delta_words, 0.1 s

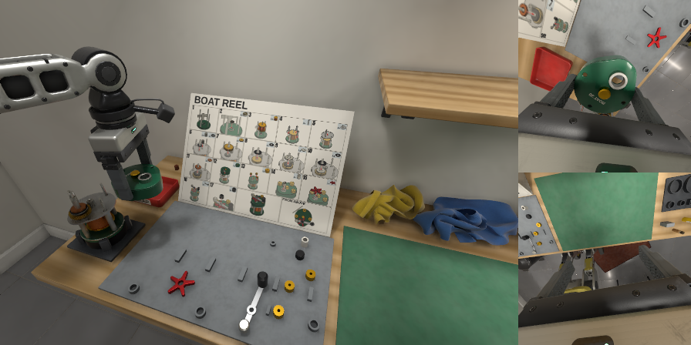R 396 118 159, 0 100 0, 97 0 -23, 110. L -248 307 411, 0 100 0, -3 0 -100, 91. Base. Head 13 36. Camera 481, 0 58 81, 100 0 0

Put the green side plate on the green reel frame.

R right 0 L left 24 up 7 cw 15 close 10 B500500500
